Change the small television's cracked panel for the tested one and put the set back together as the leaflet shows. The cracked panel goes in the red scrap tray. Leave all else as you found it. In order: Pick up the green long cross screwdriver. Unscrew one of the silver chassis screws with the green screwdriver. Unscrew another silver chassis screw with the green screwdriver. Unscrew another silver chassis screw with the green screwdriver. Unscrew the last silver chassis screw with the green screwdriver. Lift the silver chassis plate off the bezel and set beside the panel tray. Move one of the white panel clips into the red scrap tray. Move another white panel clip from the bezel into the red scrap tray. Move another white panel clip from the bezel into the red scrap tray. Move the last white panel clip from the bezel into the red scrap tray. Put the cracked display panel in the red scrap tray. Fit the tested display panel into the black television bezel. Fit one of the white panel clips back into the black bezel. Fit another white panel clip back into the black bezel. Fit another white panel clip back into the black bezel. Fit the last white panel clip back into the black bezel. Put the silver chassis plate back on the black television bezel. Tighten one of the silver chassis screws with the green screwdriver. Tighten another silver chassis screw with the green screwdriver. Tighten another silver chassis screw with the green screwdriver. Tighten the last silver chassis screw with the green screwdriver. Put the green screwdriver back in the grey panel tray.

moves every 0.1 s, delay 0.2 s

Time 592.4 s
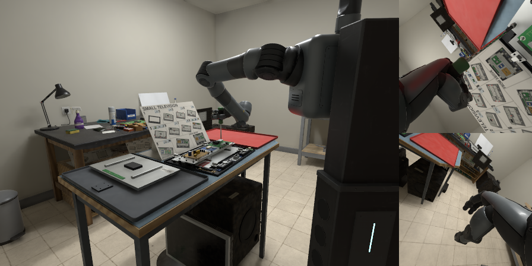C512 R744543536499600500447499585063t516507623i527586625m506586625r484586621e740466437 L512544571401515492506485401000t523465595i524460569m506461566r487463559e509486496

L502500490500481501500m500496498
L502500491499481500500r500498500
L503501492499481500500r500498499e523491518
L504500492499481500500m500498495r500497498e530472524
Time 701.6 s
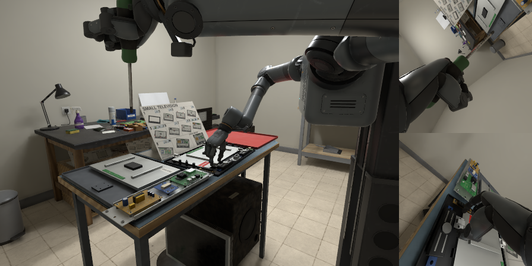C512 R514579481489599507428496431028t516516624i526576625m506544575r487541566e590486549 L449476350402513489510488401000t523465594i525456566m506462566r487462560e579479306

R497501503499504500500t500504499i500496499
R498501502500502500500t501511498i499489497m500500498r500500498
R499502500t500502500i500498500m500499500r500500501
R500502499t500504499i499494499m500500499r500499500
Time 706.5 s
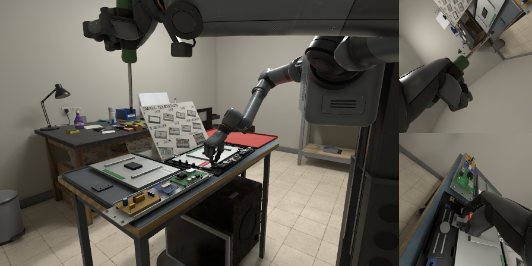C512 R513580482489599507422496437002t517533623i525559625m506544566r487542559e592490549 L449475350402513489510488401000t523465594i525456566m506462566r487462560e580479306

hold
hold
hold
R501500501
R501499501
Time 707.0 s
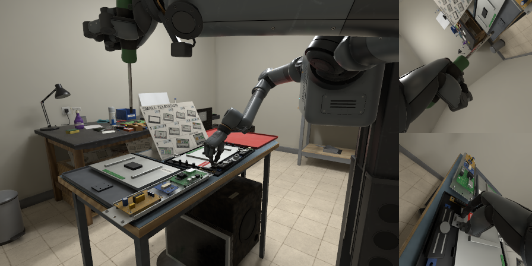C512 R513580482489599507422496437003t517533623i525559625m506545565r487542558e592490549 L449476350402513489510488401000t523464594i525456566m506462566r487462560e580479306

R500498501
Rt500501500i500497499m500499501r500500501
Rt500502500i500496499
Ri500495499
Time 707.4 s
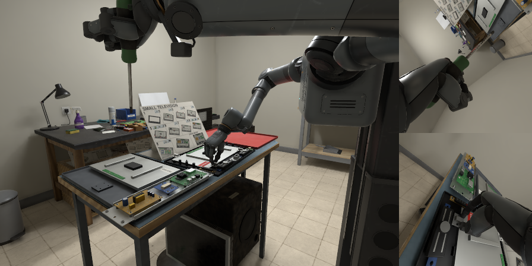C512 R513580483489599507422496438001t517534623i525558624m506545565r487542558e592489549 L449476350402513489510488401000t523464594i525456566m506462566r487462560e579479306

Rt500504499i500494498
Rt500504499r500500499
Rt500503499i500495498
Rt500501500i500499500r500500499
Rt500499500i500501500r500500501
Rt500498500i500502500r500500501
R500499500t500497500i500502500
Rt500497500i500502500
Rt500494500i500506500m500500501r500500501
Rt500489500i501512500m500500505r500499504
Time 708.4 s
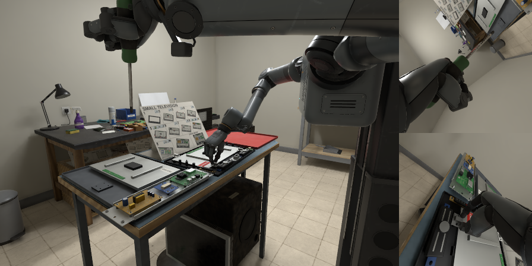C512 R513580483489599507422496438003t517533623i525560625m506544566r487542559e592489549 L449475350402513489510488401000t523465594i525456566m506462566r487462560e579479306

Rt500488500i501513500m500500506r500499505
Rm500500506r500499505
Rm500500504r500499504
Rm500500503
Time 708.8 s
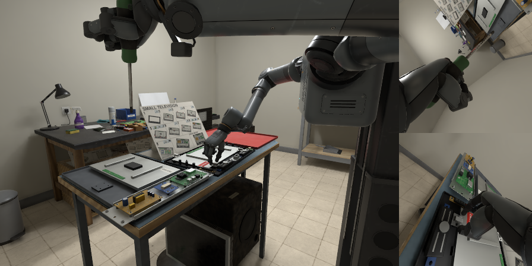C512 R513580483489599507422496438018t517523623i526570625m506544570r487541562e592489549 L449475350402513489510488401000t523465594i525456566m506462566r487462560e579479306

hold
Rr500500501
hold
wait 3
R501500501
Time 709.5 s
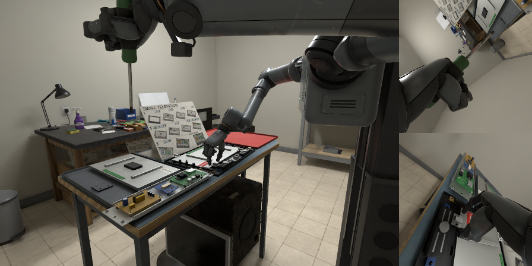C512 R513580483489599507422496437025t517518623i526575625m506544575r487540567e592489549 L449475350402513489510488401000t523465594i525456566m506462566r487462560e579479306

hold
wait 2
R502499499499499499500
R503499497498497497500
R505499496497495496500
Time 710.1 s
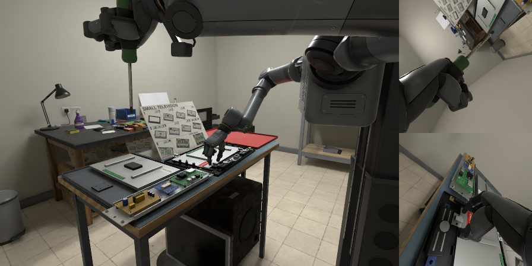C512 R513580483489599507422496437025t517518623i526575625m506544575r487540567e592489549 L449475350402513489510488401000t523465594i525456566m506462566r487462560e580479306

R505499496495495496500
R504500497496496496500
R503502498498498497500
R502505498499499499500
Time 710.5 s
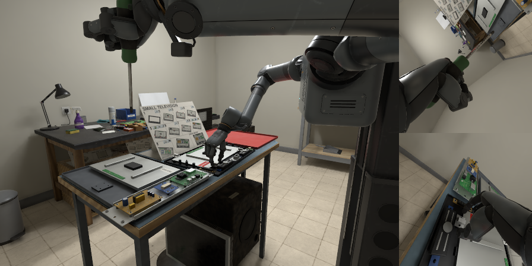C512 R515579481494600502426497433025t517518623i526575625m506544575r487540567e590485549 L449476350402513489510488401000t523465594i525456566m506462566r487462560e580479306

R501507499
R500507500
R500506500
R500505499
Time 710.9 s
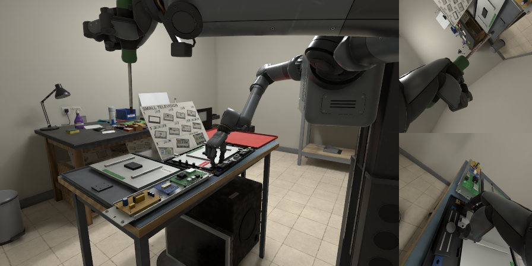C512 R516581480496600500427497431025t517518623i526575625m506544575r487540567e589485548 L449476350402513489510488401000t523465594i525456566m506462566r487462560e580479306

R500503499
R500502500
R501501501
hold
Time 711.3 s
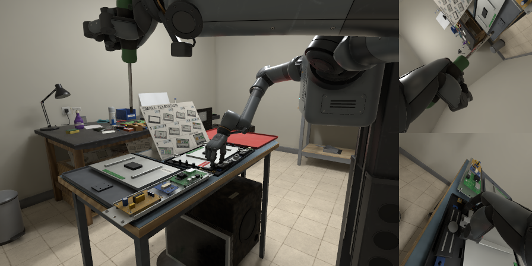C512 R516583480496600500427497431025t517518623i526575625m506544575r487540567e588487548 L449476350402513489510488401000t523465594i525456566m506462566r487462560e579479306

hold
hold
Rt500504500i500496500
R499501499
Ri500496500
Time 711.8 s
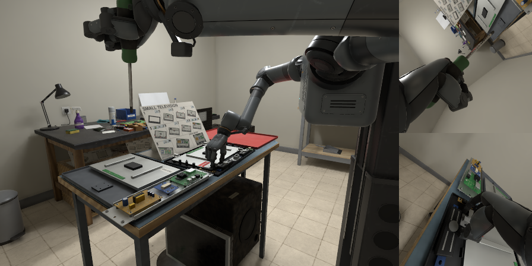C512 R516584480496600500427497431025t517518623i526575625m506544575r487540567e589487548 L449475350402513489510488401000t523464594i525456566m506462566r487462560e579479306

Rt500503500i500496500
Ri500496500
Rt500503500i500496500
Rt500503500i500496500
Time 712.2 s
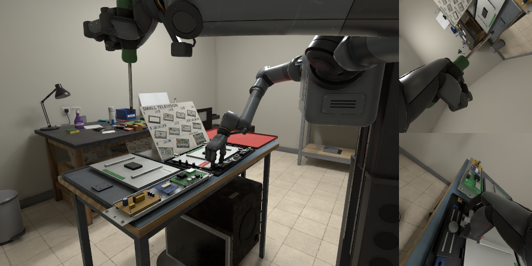C512 R516584480496600500427497431019t517522623i526570625m506544575r487540567e588487548 L449475350402513489510488401000t523464594i525456566m506462566r487462560e579479306

Rt500504500i500501500
Rt501505499i500494498r500500499
Rt501512497i499487496m500500497r500500497
Rt502518496i499481494
Rm500500497r500500497
Rt502518496i499482494m500500497r500500497
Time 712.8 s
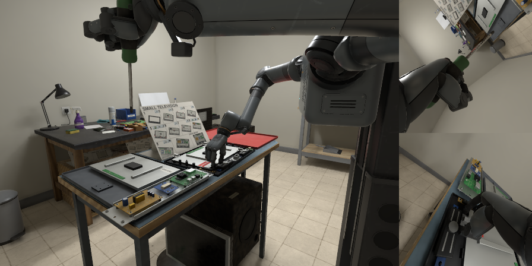C512 R516584480496600500427497431015t517524623i525567624m506544573r487540565e588487548 L449475350402513489510488401000t523465594i525456566m506462566r487462560e579479306

Rt501516496i499492498m500500497r500500497
Rt500510497i500496499m500500497r500500497
Ri500496499m500500497r500500497
Rt499510497i499494498m500500497
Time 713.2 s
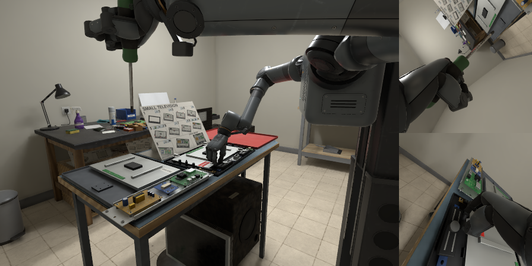C512 R516584480496600500427497432000t519537621i524550620m506544569r487540561e588487548 L449475350402513489510488401000t523465594i525456566m506462566r487462560e579479306

Rt499511497m500500497r500501497
Ri499493498m500500497
Rt500512496i500492497
R498500501t500512496m500501498r500501499
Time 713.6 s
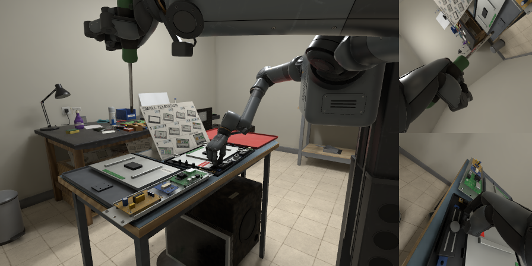C512 R516584480496600500427497432000t519538621i524549620m506544566r487541558e589487548 L449475350402513489510488401000t523465594i525456566m506462566r487462560e579479306

Rt500513495i499491496r500502499
Rt498497502i501508504m500500511r500499510
R498499501t498500502i500506504
R498498501i500504504
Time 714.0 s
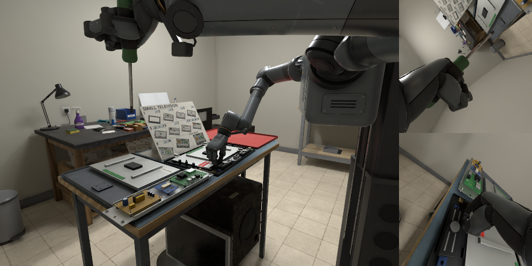C512 R516584480496600500427497432000t519538622i524549621m506545564r486543557e589487548 L449475350402513489510488401000t523465594i525456566m506462566r487462560e580479306

R498498501t498503501i500498501
R498498502t498505500i500495500
R498498502t498503499
R498498502t499511496i499489496m500500498r500500498
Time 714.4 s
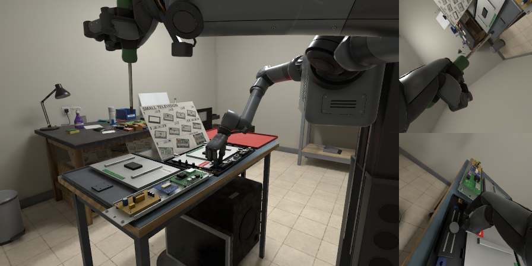C512 R516583480496600500427497432000t519537624i524553625m506544575r487540567e588487548 L449475350402513489510488401000t523465594i525456566m506462566r487462560e580479306

Rt500519493i499482492m500500497r500500497
R498500501500500500500t500521491i498480490
Rm500500497r500500497
Rm500500497r500500497
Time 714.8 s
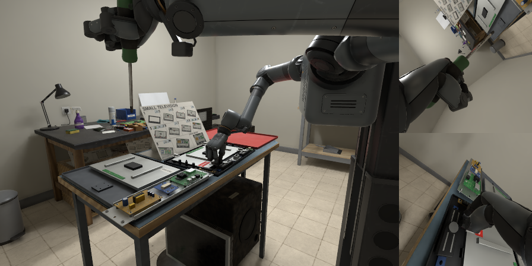C512 R516583480496600500427497432000t519539624i524549624m506544573r487541565e589486548 L449475350402513489510488401000t523465594i525456566m506462566r487462560e580479306

R498499501t501517494i499485493m500500497r500500497
R500499500t500514495i499488495m500500497r500500497
R501498500t500512496i499490496m500500497r500500497
R501496499t500511497i499490496m500500497
R501494499t500509497i499492496m500500497r500501497
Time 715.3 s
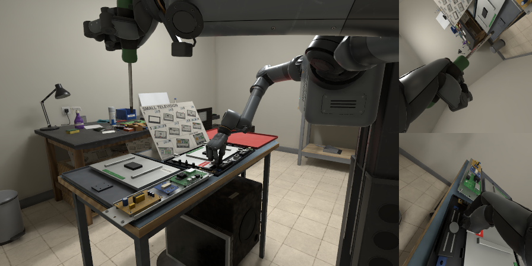C512 R516583480496600500427497432000t518540623i524549625m506544569r487541561e589486548 L449475350402513489510488401000t523465594i525456566m506462566r487462560e579479306

R502493498t500508498i500493498m500500497r500501498
R502491499m500500499r500501499
R502490499t501508497i499492497m500500499r500501500
R501489500i499492497r500501500e498487500
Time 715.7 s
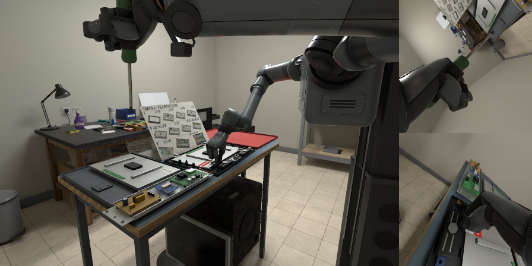C512 R517581480496600500427497432000t517540624i524550625m506544565r487541558e589485549 L449476350402513489510488401000t523465594i525456566m506462566r487462560e579479306

R499487501t501507498
R497487502
R496489503
R496493502
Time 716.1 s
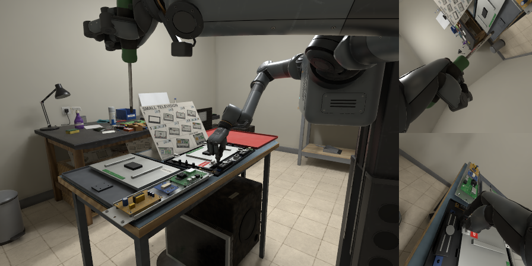C512 R517576479496600500427497432000t517540623i524550625m506544564r487542557e589480549 L449475350402513489510488401000t523465594i525456566m506462566r487462560e580479306

R498497501i499493498
Rm500500501r500500501
Rt501505498i500495498
Rt501504499i500498499m500500504r500499503
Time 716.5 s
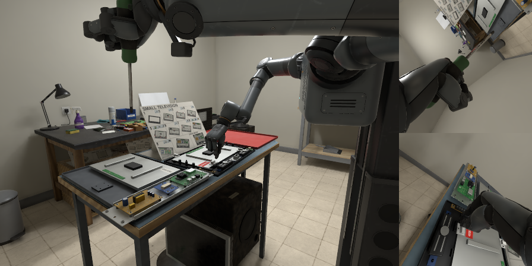C512 R515572480496600500427497432000t517540624i524551625m506544564r486542557e589476548 L449476350402513489510488401000t523465594i525456566m506462566r487462560e580479306

Rt501504499m500500505r500498505
Ri500501500m500500506r500498505
Rt501504499m500500505r500499505
Ri500503501
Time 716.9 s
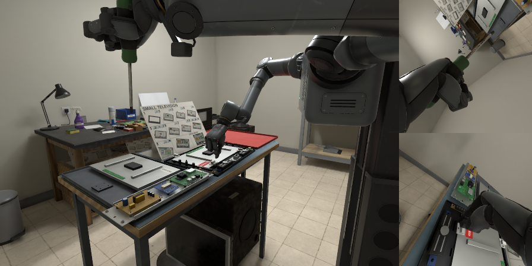C512 R515572480496600500427497432000t516538624i524549624m506544568r487541560e589476548 L449475350402513489510488401000t523465594i525456566m506462566r487462560e580479306

Rt500494502i501510503
Rt501480502i503530504m500500501
Rt498462501i504542502m500500502r500500501
Rt501457497i504541498
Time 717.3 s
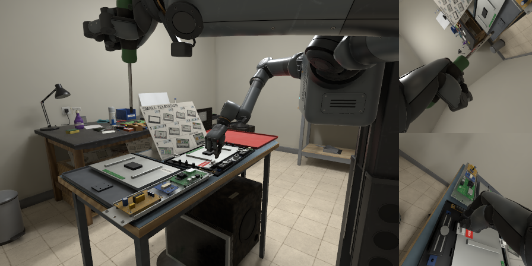C512 R515572480496600500427497432000t516538624i524551625m506544573r487540565e589476548 L449476350402513489510488401000t523465594i525456566m506462566r487462560e580479306

Rt501470497r500500502
Rt501481496i502518496r500500501
Ri501512497
hold
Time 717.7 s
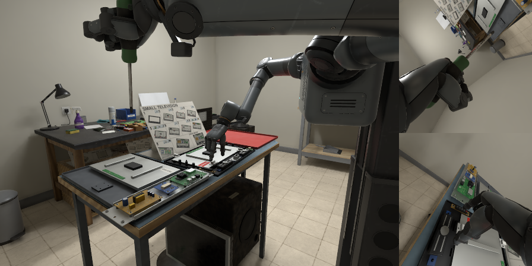C512 R515572480496600500427497432056t517496624i528593627m506544574r487540566e589476548 L449476350402513489510488401000t523465594i525456566m506462566r487462560e580479306

hold
hold
Re505507502
Re510516504
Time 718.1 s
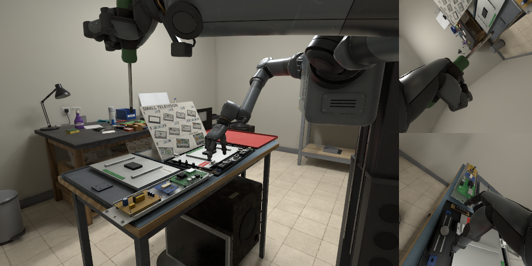C512 R515572480496600500427497432070t517488622i529605624m506544575r487540567e589476548 L449476350402513489510488401000t523465594i525456566m506462566r487462560e580479306

Re511519504
Re512518503
R500500500e512521502
Re513521502
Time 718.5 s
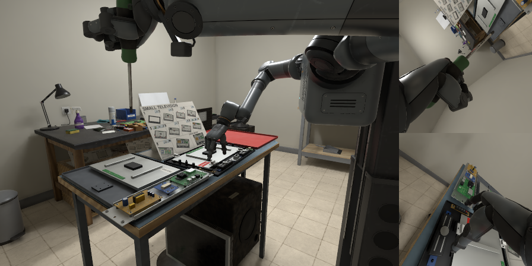C512 R515572480496600500427497432071t517488622i529605624m506544575r487540567e592481550 L449475350402513489510488401000t523465594i525456566m506462566r487462560e579479306

Re513523500
Re514524500
R500500501500500500500t500502500i499493501e511521499
R499502502499498498500t500507501i499488501e503511499
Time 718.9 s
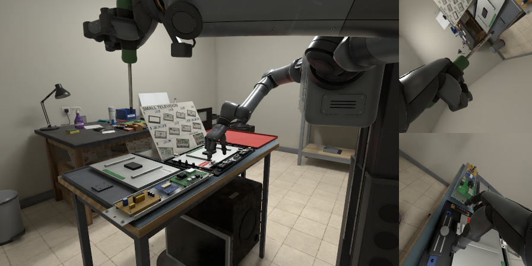C512 R515572480496600499427497431071t517488622i529605624m506544575r487540567e597491550 L449476350402513489510488401000t523465594i525456566m506462566r487462560e580479306

R496502504498497496500t500512501i498485499
R494504505497497494500t500514500i499488495
R493506506496496493500t500514494i499488488
R493506506496495492500t500514487i499488486
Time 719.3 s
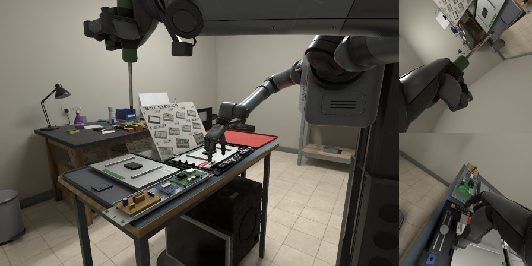C512 R515573481499600498429498430058t517494623i528593625m506544575r487540567e599495550 L449475350402513489510488401000t523465594i525456566m506462566r487462560e579479306

R493506506496495492500t500512485i499490489
R493506507496496492500t501509490i500497495
R494504506496496493500t500503495i500498498
R496503504496496494500t500499501
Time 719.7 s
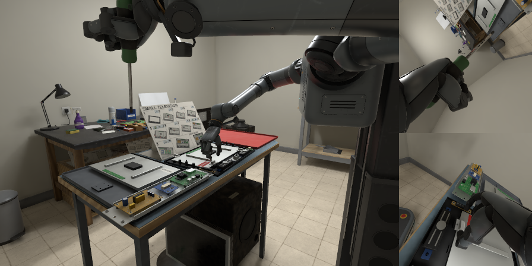C512 R512576484511599492434502425032t517512612i527577610m506544575r487540567e592493548 L449476350402513489510488401000t523465594i525456566m506462566r487462560e579479306

R497502503498497496500t500502499i500496499m500500499r500500499
R499501501499499498500i500499500m500500501r500499500
Ri500499500m500500499r500500499
Rt500501500i500501501m500500501r500500501
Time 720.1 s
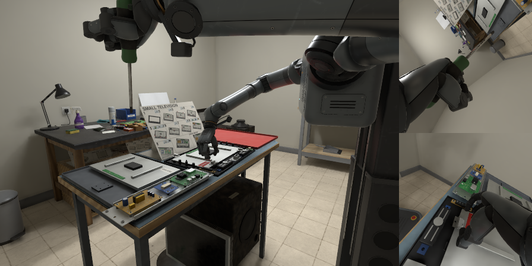C512 R510578485520597488438503421028t517515609i527575608m506544574r487540567e587495547 L449476350402513489510488401000t523465594i525456566m506462566r487462560e579479306

hold
hold
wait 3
R500502501t500501500i500499500
R500504501t500503499i500497499m500500499r500500498e498499499
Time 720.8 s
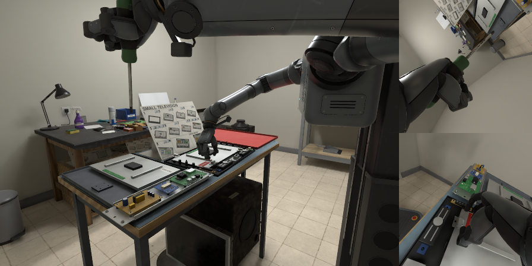C512 R510577485521597488438503421025t517518608i526575609m506544575r487540567e587495547 L449476350402513489510488401000t523465594i525456566m506462566r487462560e579479306

R501506500499500501500t500502500i500498500m500499500r500500499
R501507500m500500499
R503509500499500501500t500503499i500497499m500500498r500500499
R503508501499501500500t500499500i500499500m500501500r500500501
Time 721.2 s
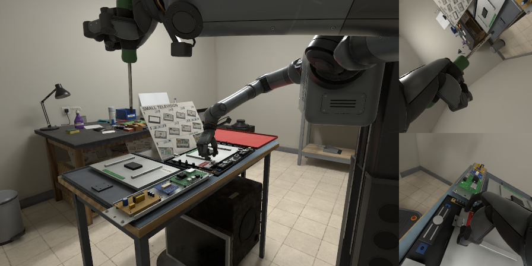C512 R510579486520597487438502422022t517520607i526572609m506544575r487540566e587495546 L449476350402513489510488401000t523465594i525456566m506462566r487462560e580479306

R502507501499501500500t500502499i500497499m500500499r500500499
R501505500t500500501i500500501m500500501r500500501
R501504499t500501500i500499500
R501504500i500501501m500500501
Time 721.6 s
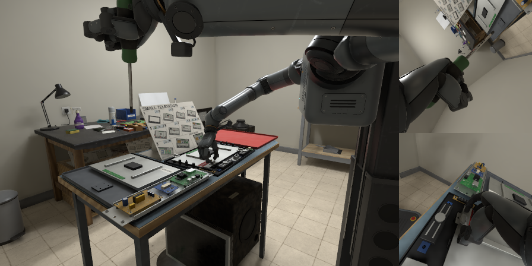C512 R511583486520597485437501422020t517521607i526570608m506544574r487540566e588497546 L449475350402513489510488401000t523465594i525456566m506462566r487462560e580479306

R501504500
R501503500
R500502500
hold
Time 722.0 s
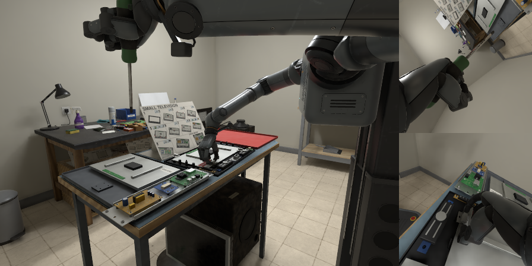C512 R511584485519597485437501422019t518522607i526571609m506544575r487540566e588498546 L449476350402513489510488401000t523465594i525456566m506462566r487462560e580479306

R500500499
hold
hold
hold
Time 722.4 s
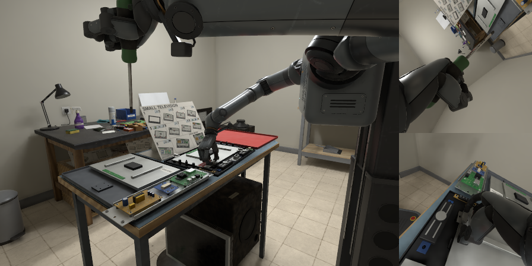C512 R511585485519597485437501422019t518522607i526571609m506544575r487540566e587499546 L449476350402513489510488401000t523465594i525456566m506462566r487462560e580479306

R501498500499500501500
R501497500498500501500
hold
hold
R500500500
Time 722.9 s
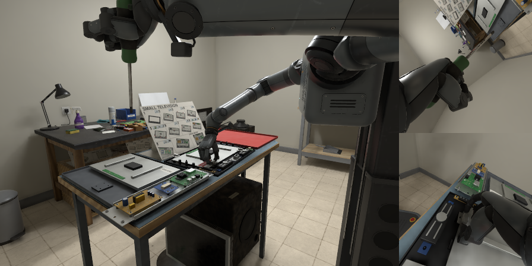C512 R512584485519597484437499422019t518522607i526571609m506544575r487540566e588499546 L449476350402513489510488401000t523465594i525456566m506462566r487462560e580479306

hold
Rt500502500i500497499
Rt500505500i500495499
Ri500495500
Ri500495500
Ri500495500
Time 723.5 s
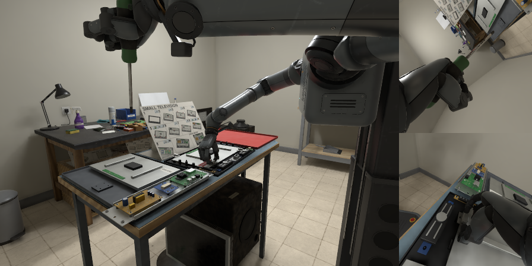C512 R512584485519597484437499422015t518524607i526568609m506544575r487540566e588499546 L449475350402513489510488401000t523465594i525456566m506462566r487462560e580479306

Rt500498500i500498500
Rt500499499i500499499
Rt500502499i500498499m500500497r500500497
hold
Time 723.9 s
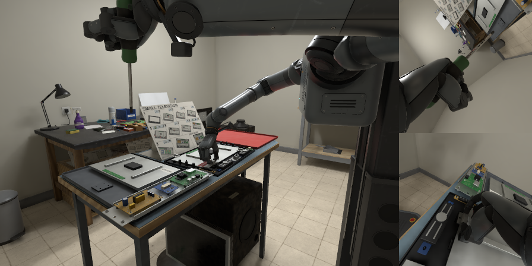C512 R512584485519597484437499422013t517525608i525564609m506544575r487540566e588499546 L449476350402513489510488401000t523465594i525456566m506462566r487462560e580479306

Rt500503499i500497499m500500497r500500497
Rt500503500i500496499m500500497r500500497
Rm500500497r500500497
Rm500500497
